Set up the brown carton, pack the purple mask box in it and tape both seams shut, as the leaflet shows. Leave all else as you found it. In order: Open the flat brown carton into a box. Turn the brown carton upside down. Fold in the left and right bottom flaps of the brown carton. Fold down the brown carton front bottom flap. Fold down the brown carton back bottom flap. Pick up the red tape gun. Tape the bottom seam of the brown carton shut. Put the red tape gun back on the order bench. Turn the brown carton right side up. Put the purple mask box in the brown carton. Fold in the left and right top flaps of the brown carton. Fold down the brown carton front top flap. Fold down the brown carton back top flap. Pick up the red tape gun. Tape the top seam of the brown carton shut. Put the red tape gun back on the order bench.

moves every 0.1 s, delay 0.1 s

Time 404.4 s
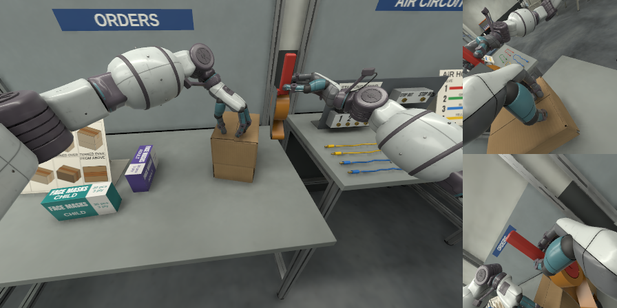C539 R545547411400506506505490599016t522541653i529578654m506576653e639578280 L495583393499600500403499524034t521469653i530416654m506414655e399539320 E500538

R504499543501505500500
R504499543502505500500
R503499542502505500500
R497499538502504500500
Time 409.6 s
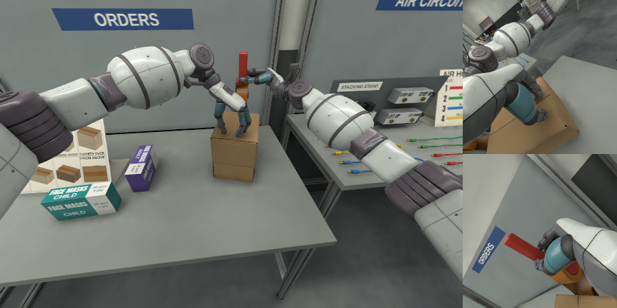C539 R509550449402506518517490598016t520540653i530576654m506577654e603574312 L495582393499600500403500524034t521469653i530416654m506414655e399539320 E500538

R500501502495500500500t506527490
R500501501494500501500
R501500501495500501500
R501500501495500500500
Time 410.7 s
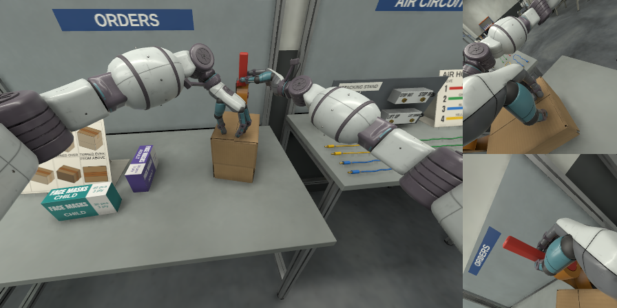C539 R509551449402507517517500598016t519541653i530576654m507579654e606565312 L495583393499600500403499524034t521469653i530416654m506414655e399539320 E500538

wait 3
R500501501498500501500t511527490
R500501501496500501500
R500500501495500501500
R501500501495500501500
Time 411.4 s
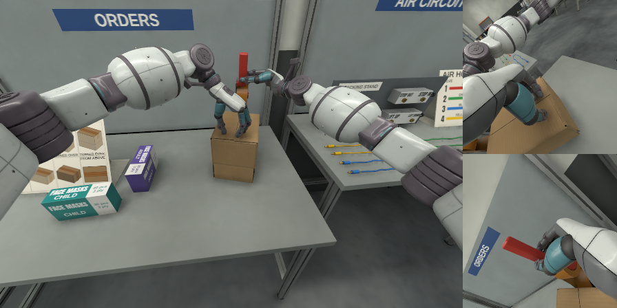C539 R509551449402507517518502598016t519541653i530575654m507579654e607564312 L495583393499600500403499524034t521469653i530416654m506414655e399539320 E500538

R500501501495500501500t513527490m499488495
R500501501495499501500
R500500501494499500500
R501501501494500500500
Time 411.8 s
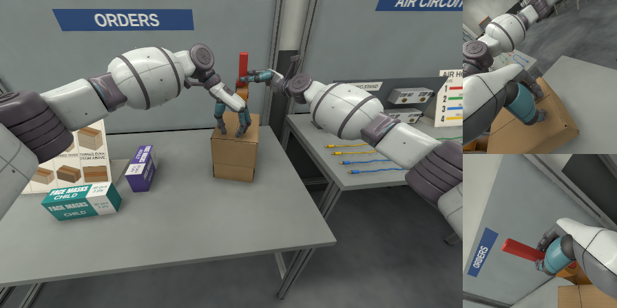C539 R509551449402506516517508598016t518540653i530575654m506580654e608561313 L495583393499600500403500524034t521469653i530416654m506414655e399539320 E500538

R501500501495500501500t515528490i499486495m500487495
hold
Rt517528490
hold
hold
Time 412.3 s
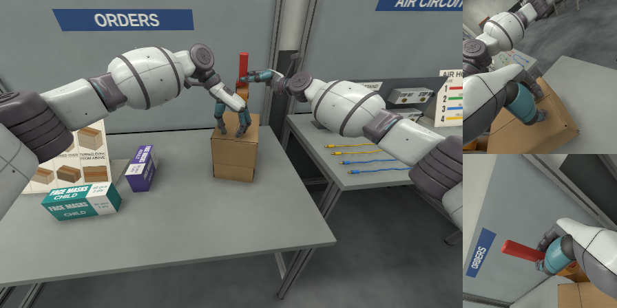C539 R509551449402507516517512598017t517540653i529574653m506580654e608558313 L495583393499600500403499524034t521469653i530416654m506414655e399539320 E500538

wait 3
R500500500
R500498500
R500496501
R499495501t518528489i500487495
R499496501
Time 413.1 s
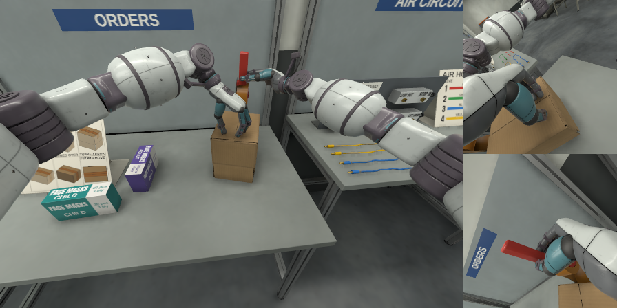C539 R509549449402507516517512598017t517540653i529574653m506580654e608557313 L495583393499600500403499524034t521469653i530416654m506414655e399539320 E500538

R500496500
R500496500
R500495501
R500495501
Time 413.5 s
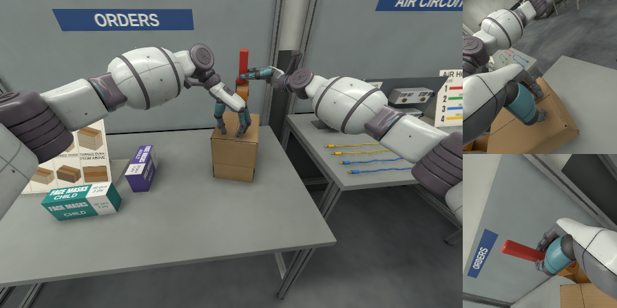C539 R509548449402507516517512598017t517540653i529574653m506580654e608556313 L495583393499600500403499524034t521469653i530416654m506414655e399539320 E500538

R500495501
R500497500
hold
hold
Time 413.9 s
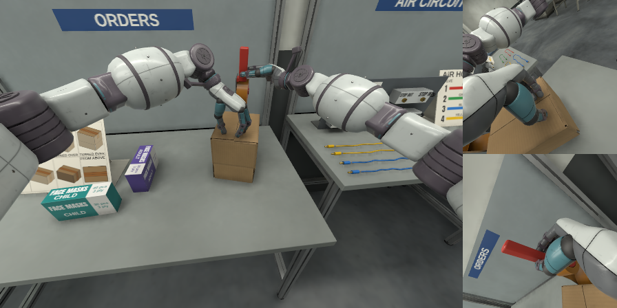C539 R509546449402507516517512598017t517540653i529574653m506580654e609555313 L495583393499600500403499524034t521469653i530416654m506414655e399539320 E500538

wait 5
R499499501
R499497501t519529489m500486495
R499495501
R500495501498501501500
R500495501
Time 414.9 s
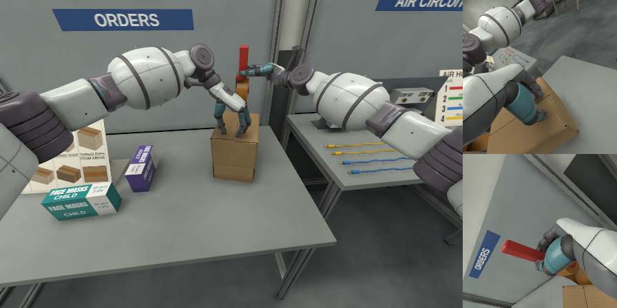C539 R509544450402507516517512598017t518540653i530574653m506580654e609554313 L495583393499600500403500524034t521469653i530416654m506414655e399539320 E500538

R500495501
R499494501
R499494502497500501500
R499495502
